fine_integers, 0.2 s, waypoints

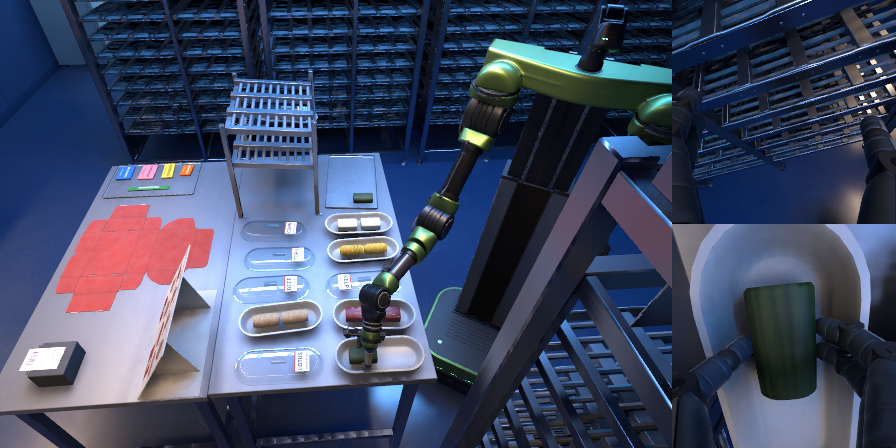R 703 -327 35, 6 -12 -99, -86 -52 1, 49, tips 0 -33 145, 12 33 147, -12 33 147. L 380 249 204, 73 46 -51, 32 -88 -35, 126, tips 0 75 145, 12 -74 147, -12 -74 147. Base. Camera 1346 -87 1289, -64 -34 -69, -47 88 0
70312,-32712,3496,26641,-15058,1800,4880,0,-3313,14532,1151,3278,14667,-1152,3275,14686,38014,24903,20396,-23767,-1817,-12048,12610,0,7516,14544,1152,-7405,14655,-1151,-7406,14655,0,0,0

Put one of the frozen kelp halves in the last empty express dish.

70257,-32701,3447,26645,-15061,1784,5652,0,-3686,14549,1152,3718,14679,-1151,3716,14698,37995,24904,20399,-23765,-1821,-12059,12610,0,7519,14542,1152,-7410,14652,-1151,-7410,14652,3,4,1
